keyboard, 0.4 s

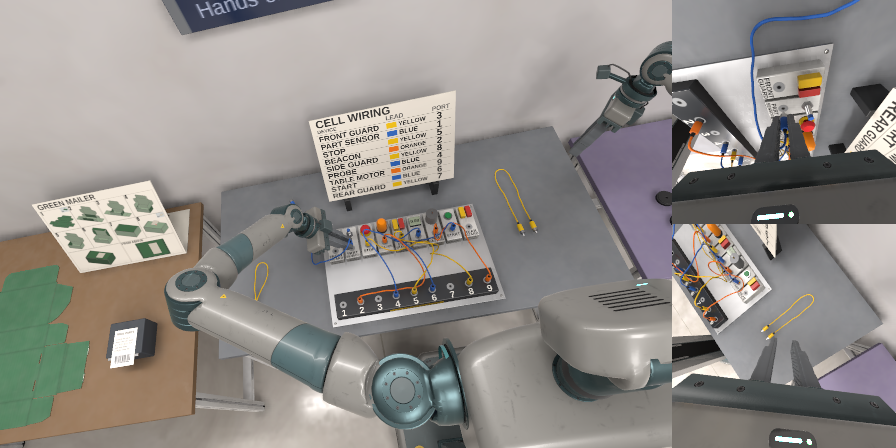R 512 885 643, -29 95 -4, 58 21 79, 26. L -128 1082 498, 53 85 7, -13 0 99, 14. Base. Camera 1163, -13 88 46, 99 15 0

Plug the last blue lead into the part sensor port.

L> f17 x14
